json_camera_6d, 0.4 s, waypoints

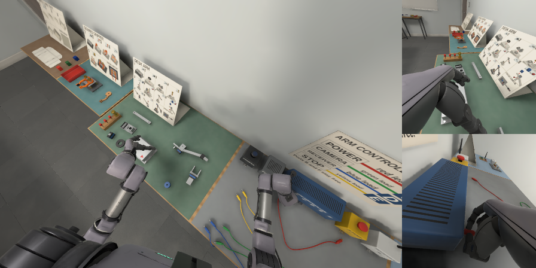R 464 328 755, 17 20 97, 56 78 -26, 0, tips 15 36 108, 22 55 110, 5 43 65, -12 42 57, -27 39 52. L -293 48 705, 43 -7 90, 82 44 -36, 96, tips 15 12 123, 26 -105 124, 5 -106 125, -16 -106 122, -40 -102 103. Base. Head 17 66. Camera 1655, 0 -41 -91
{"right": {"position": [0.464, 0.328, 0.755], "rotation": [0.809, -0.588, -0.019, 0.563, 0.784, -0.260], "gripper": 0.000, "thumb": [0.015, 0.036, 0.108], "index": [0.022, 0.055, 0.110], "middle": [0.005, 0.043, 0.065], "ring": [-0.012, 0.042, 0.057], "little": [-0.027, 0.039, 0.052]}, "left": {"position": [-0.293, 0.048, 0.705], "rotation": [0.373, -0.895, -0.244, 0.822, 0.441, -0.361], "gripper": 0.096, "thumb": [0.015, 0.012, 0.123], "index": [0.026, -0.105, 0.124], "middle": [0.005, -0.106, 0.125], "ring": [-0.016, -0.106, 0.122], "little": [-0.040, -0.102, 0.103]}, "base": [0.000, 0.000, 0.000], "head": [0.298, 1.146]}

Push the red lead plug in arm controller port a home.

{"right": {"position": [0.468, 0.317, 0.757], "rotation": [0.808, -0.589, -0.021, 0.565, 0.784, -0.259], "gripper": 0.000, "thumb": [0.018, 0.052, 0.099], "index": [0.021, 0.038, 0.099], "middle": [0.005, 0.044, 0.063], "ring": [-0.012, 0.043, 0.056], "little": [-0.027, 0.040, 0.050]}, "left": {"position": [-0.292, 0.048, 0.705], "rotation": [0.373, -0.895, -0.245, 0.822, 0.441, -0.361], "gripper": 0.096, "thumb": [0.015, 0.012, 0.123], "index": [0.026, -0.105, 0.124], "middle": [0.005, -0.106, 0.125], "ring": [-0.016, -0.106, 0.122], "little": [-0.040, -0.102, 0.103]}, "base": [0.000, 0.000, 0.000], "head": [0.298, 1.146]}
